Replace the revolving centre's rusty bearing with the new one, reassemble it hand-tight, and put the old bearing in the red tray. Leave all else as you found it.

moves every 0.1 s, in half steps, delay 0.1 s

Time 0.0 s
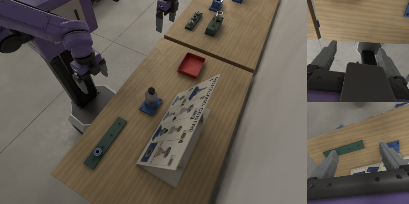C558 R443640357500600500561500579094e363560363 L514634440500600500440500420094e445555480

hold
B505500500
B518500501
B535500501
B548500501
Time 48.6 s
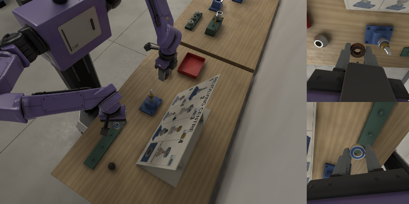C558 R466673332500600500400500496034e385607313 L517664388500600499440499420033e482567452

R576444593e590462536 L592540600
R580442595e592462544 L587540600
R582442596e593462553 L586538603
R587446600e595466561 L586536603
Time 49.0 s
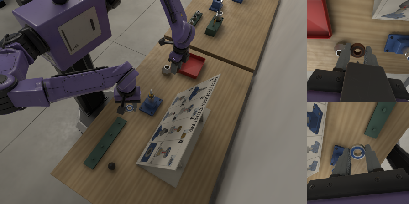C558 R479664347500600500400500496034e400601320 L532670404500600499440499420033e490570461

R589452599e594472568 L588534602
R587470596e591486570 L588538602
R579496586e583502568 L587544600
R559522559 L582554596
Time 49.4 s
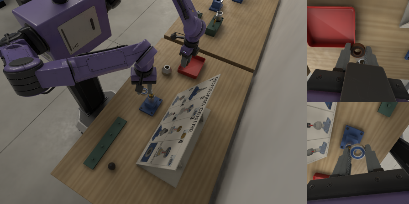C558 R492658362499600500400499496034e413597329 L545676419500600499440499420033e496572468

R535536533 L575558586
R515532510 L553556564
L532546539
L512528516
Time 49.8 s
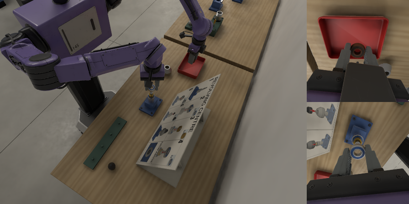C558 R498663368500600500400500496034e421600335 L557685433500600499440499420033e503580475

L503512505
hold
hold
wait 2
R499500498
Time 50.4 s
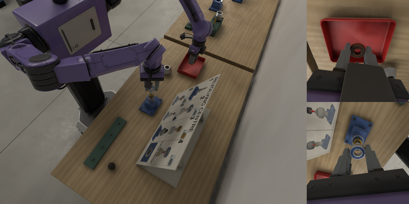C558 R498663368500600500400500496034e421600335 L558688434500600500440500420033e505582475

R498500497 L499498498
hold
hold
hold
hold
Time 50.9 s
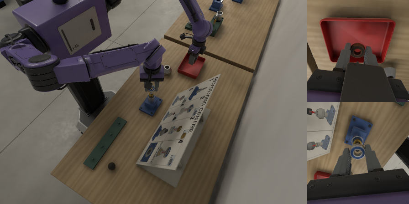C558 R498663367500600500400500496034e421600335 L558688434500600499440500420033e505582475

L500514500
L500530500
L500548500
L500552500e519530494
L500546500
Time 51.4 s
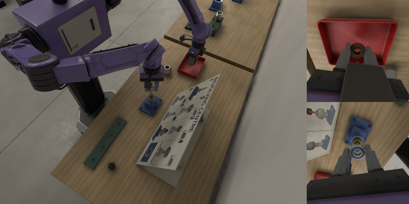C558 R498663367500600500400500496034e421600335 L558693434500600500440500420033e507586473

L497534499500500500518
L497518499
hold
hold
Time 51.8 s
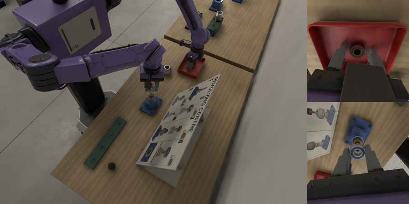C558 R498663367500600500400500496034e421600335 L558699434500600500440500420051e508588473

L500498500
R502508503 L499480503
R503518505 L497458502
R500532504 L484436496
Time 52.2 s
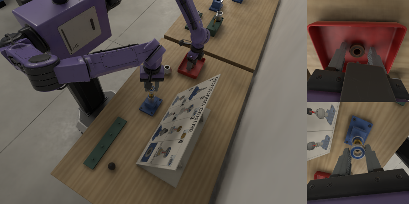C558 R498665368500600500400500496034e421601335 L558696434500600500440500420051e508586473

R498540501 L465430488500500500526
R497538499 L433436479
R501534497 L404450472
R501528497 L382466466
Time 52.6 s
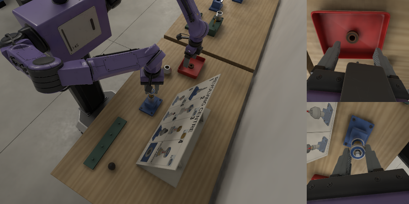C558 R498670368500600500400500496034e422603335 L551686432501600499440500420077e503580474

R502524499e502518496 L374480466
L376494465
L384506467
R502506499 L413518473e473482474
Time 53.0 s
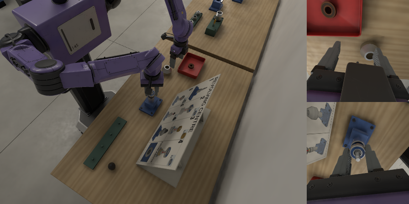C558 R498673368500600500400500496034e423605335 L531683427501600500440500420077e493569472

L446526482e491498480
L476522491
L491514496
hold
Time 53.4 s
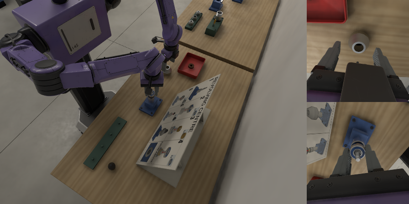C558 R498673368500600500400500496034e423605335 L521686424501600500440500420077e490567467

hold
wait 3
L504502500
hold
hold
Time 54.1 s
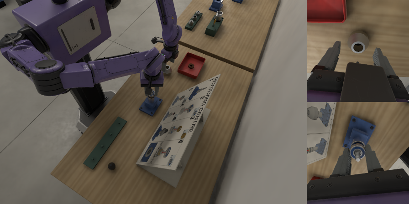C558 R498673368500600500400500496034e423605335 L521687424500600500440500420077e490567467

hold
R502504499 L499516498
R502502499 L498532497
L498550497
L500556496
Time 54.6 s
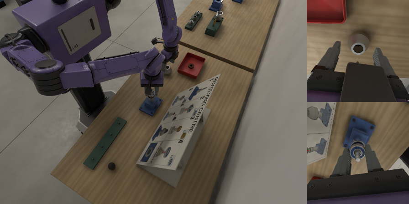C558 R498673368500600500400500496034e423605335 L521690423500600500440500420077e492569465

L501554497
L502544499
L503528501
hold
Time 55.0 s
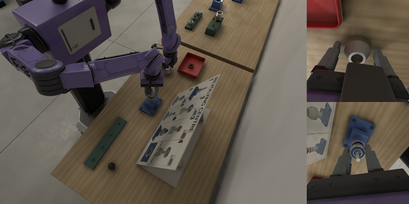C558 R498673368500600500400500496034e423605335 L521698423500600500440500420077e494573461

L502504499
R502502499500500500518 L502500499500500500460
L502500499500500500460
R502500499 L500500500500500500460
